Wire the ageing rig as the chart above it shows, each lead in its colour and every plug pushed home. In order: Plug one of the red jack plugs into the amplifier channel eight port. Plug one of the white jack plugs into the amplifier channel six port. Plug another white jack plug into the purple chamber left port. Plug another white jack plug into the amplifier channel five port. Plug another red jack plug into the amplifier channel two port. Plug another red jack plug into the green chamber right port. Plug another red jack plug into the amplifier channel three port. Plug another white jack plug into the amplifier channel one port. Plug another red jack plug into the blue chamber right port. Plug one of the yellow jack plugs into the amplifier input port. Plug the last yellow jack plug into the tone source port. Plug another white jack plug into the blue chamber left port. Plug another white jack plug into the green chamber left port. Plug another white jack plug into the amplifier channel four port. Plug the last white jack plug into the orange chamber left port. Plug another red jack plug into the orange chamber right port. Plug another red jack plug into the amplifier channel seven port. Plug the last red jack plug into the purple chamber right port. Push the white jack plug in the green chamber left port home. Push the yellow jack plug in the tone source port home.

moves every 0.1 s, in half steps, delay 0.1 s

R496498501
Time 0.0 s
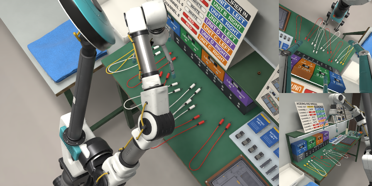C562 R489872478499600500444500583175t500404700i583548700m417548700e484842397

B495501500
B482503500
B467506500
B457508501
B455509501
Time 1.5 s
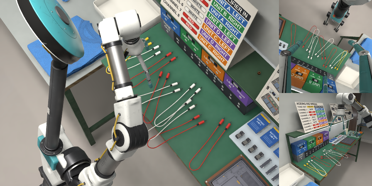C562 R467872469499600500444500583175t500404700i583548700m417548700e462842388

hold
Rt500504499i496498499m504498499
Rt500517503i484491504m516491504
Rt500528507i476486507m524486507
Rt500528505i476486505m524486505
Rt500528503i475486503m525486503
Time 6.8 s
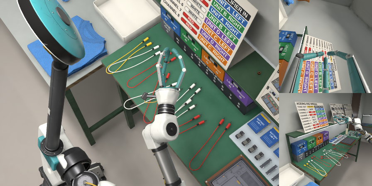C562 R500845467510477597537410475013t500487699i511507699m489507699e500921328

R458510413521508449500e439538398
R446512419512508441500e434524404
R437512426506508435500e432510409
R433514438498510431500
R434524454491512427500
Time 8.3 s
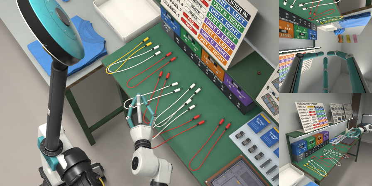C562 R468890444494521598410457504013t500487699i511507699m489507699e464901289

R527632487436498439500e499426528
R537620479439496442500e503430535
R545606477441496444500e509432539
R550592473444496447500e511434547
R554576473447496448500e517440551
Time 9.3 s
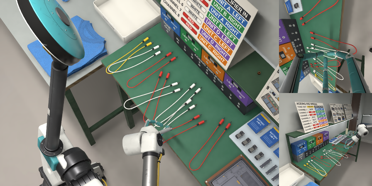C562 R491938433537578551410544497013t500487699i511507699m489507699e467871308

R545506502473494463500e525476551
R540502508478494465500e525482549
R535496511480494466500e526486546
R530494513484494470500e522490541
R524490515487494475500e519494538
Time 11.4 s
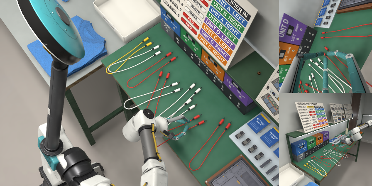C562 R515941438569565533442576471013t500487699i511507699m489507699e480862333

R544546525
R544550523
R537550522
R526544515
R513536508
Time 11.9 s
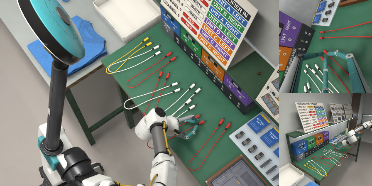C562 R525952443569565533442576471013t500487699i511507699m489507699e486866340

R505520503
R501506502
Ri501502501m499502501
Ri501503502m499503502
Ri502504502m498504502
Rt500489501i488496497m512495497
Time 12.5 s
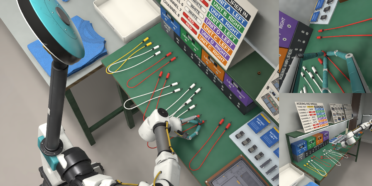C562 R527957444569565533442576471012t500487699i511505699m489505699e488868342

R498502501t500489500i478490490m522490490
Rm520491491
Ri482495493m518496493
Ri484500495m516500495
hold
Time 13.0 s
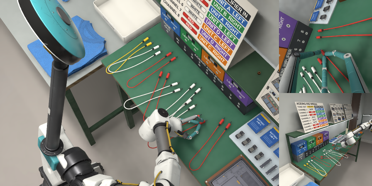C562 R527958444569565533442576471012t500476699i507499697m493499697e488868343

hold
hold
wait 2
R501474502499498498500
R512454504499496498500
R544442506500490500500
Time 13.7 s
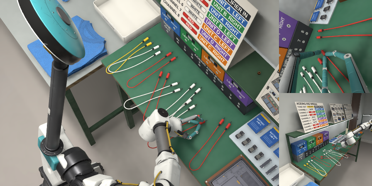C562 R527957445569565533442576471012t500476699i507501698m493501698e488868342

R580448511500486500500
R609470516500482500500
R617492522502480499500
R608512525502482499500
R592522524502488499500
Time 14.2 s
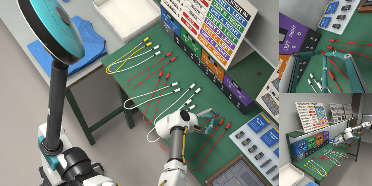C562 R545948448565565540445576465012t500476699i507501698m493501698e488871335

R568520526501492497500
R547510527
R523502520
hold
hold
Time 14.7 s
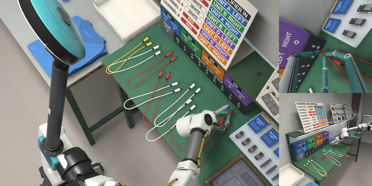C562 R560952453562565544448576462012t500476699i507501698m493501698e492876339

hold
hold
R501496504
R506496506501498497500
R508496510
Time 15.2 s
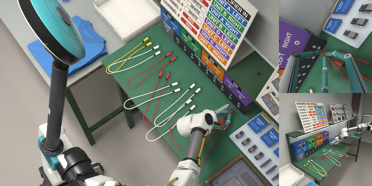C562 R561952454563564544448577462012t500476699i507501698m493501698e492876340

R508498510
R506498511
R507498508
R507496508
R506494506
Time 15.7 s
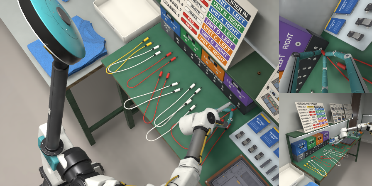C562 R563952456563563545449577462012t500476699i507502698m493501698e493876342

R504494505
hold
hold
hold
R506496504
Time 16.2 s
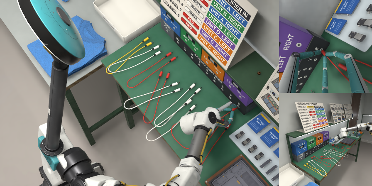C562 R564952456563563545449577462013t500476699i507503698m493502698e493876342

R511494507
R516492511
R515490514
R517490513
R517492513
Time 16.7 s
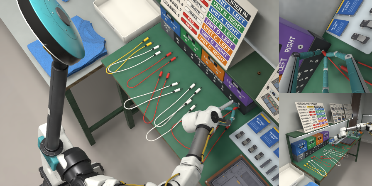C562 R566951457563564545449577462015t500476699i507506698m493505698e494876344

R514494510i484492494m516492494
hold
R498500501m516490493e506514494
R492504494i484490493
R489504493
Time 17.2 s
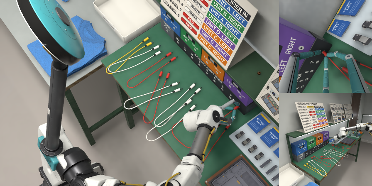C562 R567951458562564545449577462016t500476699i507507698m493507698e494876345

hold
hold
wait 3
R497494499
R497492499
hold
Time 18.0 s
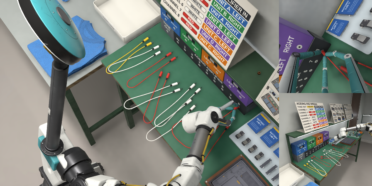C562 R566952457563563545449577462012t500476699i506502698m493502698e494877343

hold
hold
Rt500502500i504503502m497504502
Rt500508500
Rt500503499i499501500m502501500
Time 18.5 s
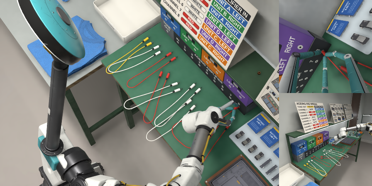C562 R566951457563563545449577462012t500477699i506503698m493503698e494877343

Rt500515495i485492493m516491492
R493496498t500525489i465480481m535480481
R479480488t500527489i464480480m537480479
R461462479498498501500t500514494i467484482m535484482
R423458479495494504500t500492506i507509502m494510502
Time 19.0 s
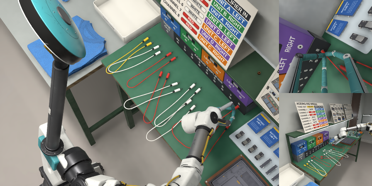C562 R565950456563563545449577462000t500494693i503500697m495498697e494877342

R394472485492492509500i509507502m493509502
R377488497489488512500
R368494504488488515500
R365496505488486515500
R366500502488488515500e489486499
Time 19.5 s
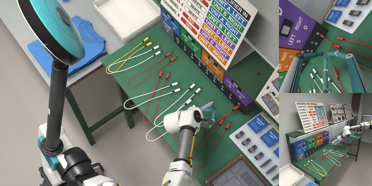C562 R543945454556569545447572455014t500486699i511507699m489507699e488871336

R377498499487488513500
R392496498491490511500
R416496501494494506500
R437498500
R462498500
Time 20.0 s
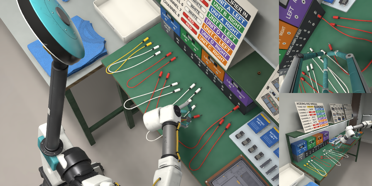C562 R515946454546577544446563445014t500486699i511507699m489507699e485866336

R481498500
hold
hold
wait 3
R499500503
hold
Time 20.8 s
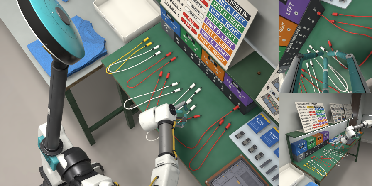C562 R512946454546578544445563445014t500486699i511507699m489507699e484865337

hold
hold
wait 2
R499498496 B500500501
R500496494500502500500 B500500503
R503496489 B500501505
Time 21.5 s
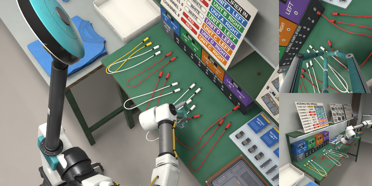C562 R512946454545578544445563445014t500486699i511507699m489507699e484865337

R504498486500502500500 B499501506
R507498483500504500500 B499501507
R508496479500504500500 B499501508
R511498475500504500500 B499502509
R511498471500506500500 B499502511
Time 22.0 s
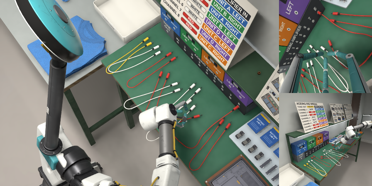C562 R512946455545578544445563445014t500486699i511507699m489507699e484866337

R514498466500506500500 B499502513
R515496463500506500500 B499502514
R518498460500508500500e501530460 B499503515
R520496458499508498500e501532460 B499503516
R521498455497508499500 B499503517
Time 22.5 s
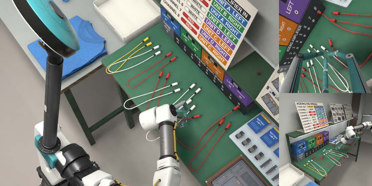C562 R512946455545578544445563445014t500486699i511507699m489507699e485870336

R520498451500508500500 B498503518
R523498448500510500500 B498503519
R524498446500510500500 B498503520
R526498445498512501500 B498503520
R525498443500512500500 B498503521
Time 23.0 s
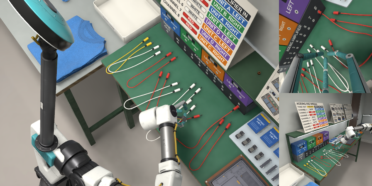C562 R512946455545578544445563445014t500486699i511507699m489507699e487877335

R527496441499512498500 B499504522
R528498438499510498500 B498504523
R530496437497512499500 B498504523
R528496434500512500500 B498504524
R530498433500512500500 B498504524
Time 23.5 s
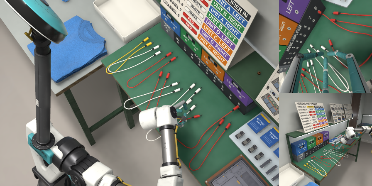C562 R512946455545578544446563445014t500486699i511507699m489507699e488889334

R528498434500512500500 B498504525
R528496434497512499500 B498504525
R531498435497514499500 B498504524
R530498433499512498500 B498504524
R530498433500512500500 B498504525
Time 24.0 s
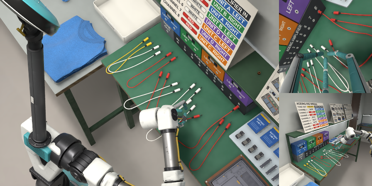C562 R512946455545578544446563445014t500486699i511507699m489507699e490909337

R530498433500512500500 B498504525
R528496434498514501500 B498504524
R528496434497514499500 B498504524
R529496436497514499500 B498504524
R529498436499512498500 B498504523
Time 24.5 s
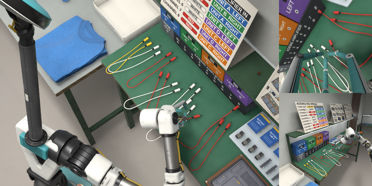C562 R512946456545578544446563445014t500486699i511507699m489507699e491935348

R528498438499512498500 B498504522
R526498439500512500500 B498503522
R527496441498512501500 B498503522
R527498442498512501500 B498503521
R524498446497510499500 B498503519
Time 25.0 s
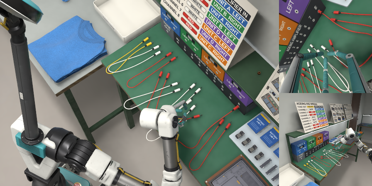C562 R512946456544578544445563445014t500486699i511507699m489507699e488951359

R523498448499510498500 B498503518
R522496451499510498500 B498503518
R520496453500510500500 B499503517
R517496456500508500500 B499503516
R518498458500508500500 B499503514
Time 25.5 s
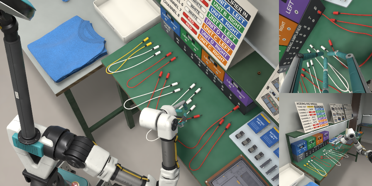C562 R512946455545578544445563445014t500486699i511507699m489507699e485959368

R516498461e483516480 B499502513
R514496466499506498500e486510477 B499502512
R513496470499506498500e489506478 B499501511
R510496473500506500500e489506485 B499501509
R509498476e488506483 B499501508
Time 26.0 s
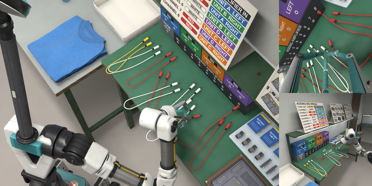C562 R512946455545578544445563445014t500486699i511507699m488507699e482962371

R506498479500504500500 B499502507
R503496484 B500501505
R503496489 B500501503
B500500502
R501498496
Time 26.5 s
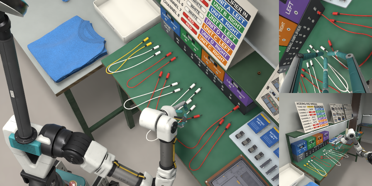C562 R512946455545578544445563445014t500486699i511507699m489507699e481963372

hold
hold
hold
R511510513e494500487
R524524528500498500500e491492473
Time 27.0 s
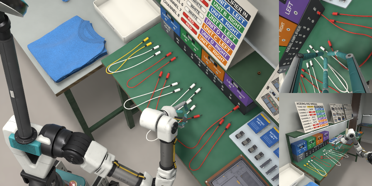C562 R513947455545578544445563445014t500486699i511507699m488507699e480963372

R533540535e489484461
R533544535500498500500e489490466
R525542525e487500475
R516534516e487512485
R504522507e489516493
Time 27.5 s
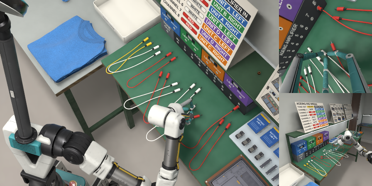C562 R519956461544578544445562444014t500486699i511507699m489507699e479960366

hold
Ri501502501
Rm498502502
Ri501504502m498503502
Rt500488500i486495496m516492494
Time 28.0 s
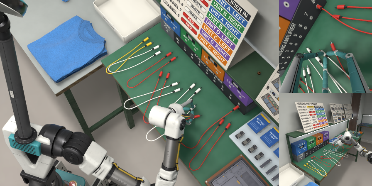C562 R520957462545578544446563444011t500486699i511504698m490504698e478961365

Rt500486500i477491490m522490490
Rt500490500i480492491m520491491
Rt500499500i483497493m517497493
Ri484500494m516500494
hold
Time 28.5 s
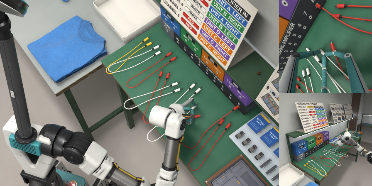C562 R520958462544578544446563444013t500475700i508499697m494498696e478962365

hold
Ri484498494
hold
hold
R500478500
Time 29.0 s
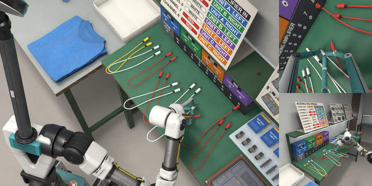C562 R520958462544578544446563444013t500475700i508500697m494499696e478962365

R506460504500502500500
R528446516500510500500
R552448529500516500500
R575468541499520498500
R582490544499522498500
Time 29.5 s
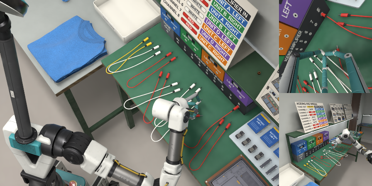C562 R527950466547578541442562448013t500475700i508500697m494499696e483954368

R577508542499518498500
R566514539502514499500
R549514532
R535508524
R520502515
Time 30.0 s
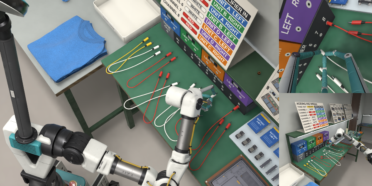C562 R543952474551578536436562454013t500475700i508500697m494499696e489942373

hold
hold
hold
hold
R501498504499498498500
R507498508
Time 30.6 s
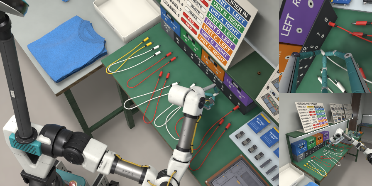C562 R545952475551578536437563454013t500475700i508500697m494499696e489940374

R509498509
R509496509
R506494506502498499500
R506494506
R506496504
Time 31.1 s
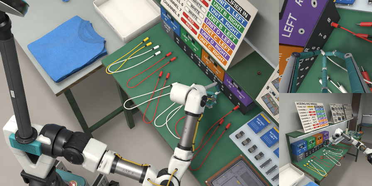C562 R547952477551578536438563454013t500475700i508500697m494499696e490938375

R506498504
R503498503504500494500
R501498502508500487500
R500500500513500483500
R499500498513502483500
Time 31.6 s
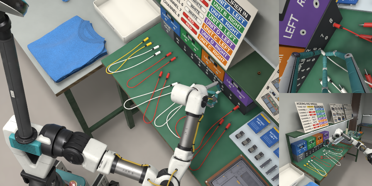C562 R548952479553575538440566455013t500475700i508502697m494501696e490940374

R499500498510502486500
hold
hold
hold
R503494503
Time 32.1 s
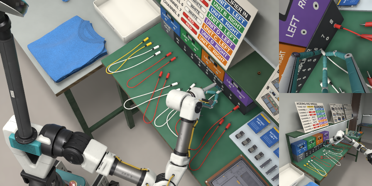C562 R549952479560568542445573459013t500475700i508502697m494501696e487947372

R509492508
R512490511
R515488512
R516488511
R516490511
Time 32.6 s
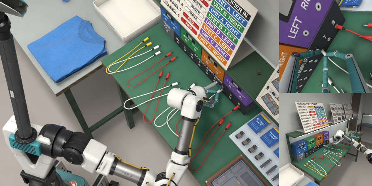C562 R550951480560568542445573459014t500475700i508504697m494504697e488945373

Ri484491493m516492493
Rm516490493
R497500499i484489493
R489504493t500498501
R487504492t500499500
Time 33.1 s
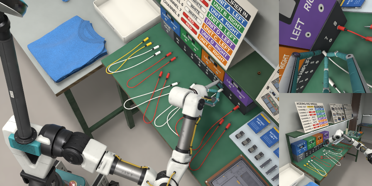C562 R551951480560568542445573459016t500476699i508506697m494506697e488943373

hold
hold
hold
hold
hold
Rt500506500i504506503m495506503
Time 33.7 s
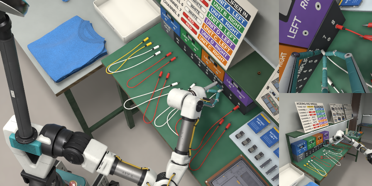C562 R550952480560568542446573459013t500475699i508500697m494500696e488945372

R494492496t500511500
R481480487t500504498i497502500m502502500
R464468480t500515494i477489491m522488491
R433464482500506500500t500525489i463479481m537479481
R405470492500512500500t500497503i506504503m492505503
